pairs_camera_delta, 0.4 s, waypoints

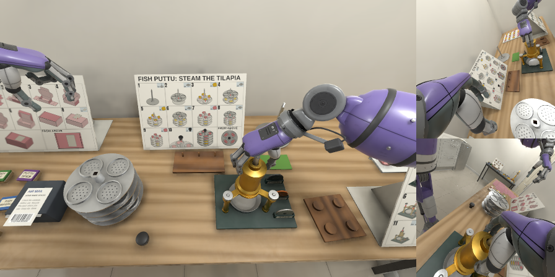R 121 75 491, 1 67 74, -100 5 -3, 59, tips 14 10 124, 24 84 125, 6 84 125, -10 40 60. L -356 -89 426, 0 67 74, -77 48 -43, 52, tips 15 -13 125, 24 -80 125, 6 -80 125, -10 -40 66. Base. Head 0 48. Camera 621, 0 -67 -74

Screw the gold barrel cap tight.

R: position x=-1 y=+1 z=+0 rotation rx=+0.2 ry=+31.2 rz=+34.5 grip=-15 thumb thumb_x=+3 thumb_y=+29 thumb_z=-5 index index_x=-1 index_y=-14 index_z=-1 middle middle_x=+0 middle_y=-14 middle_z=-2 ring ring_x=+0 ring_y=+1 ring_z=-3 | L: position x=+0 y=+0 z=+0 grip=-1 thumb thumb_x=+0 thumb_y=+0 thumb_z=+0 index index_x=+0 index_y=+1 index_z=+0 middle middle_x=+0 middle_y=+0 middle_z=+0 ring ring_x=+0 ring_y=+0 ring_z=+0 | base forward=+0 left=+0 turn_left=+0.0 | head pan=+0.0 tilt=-0.1
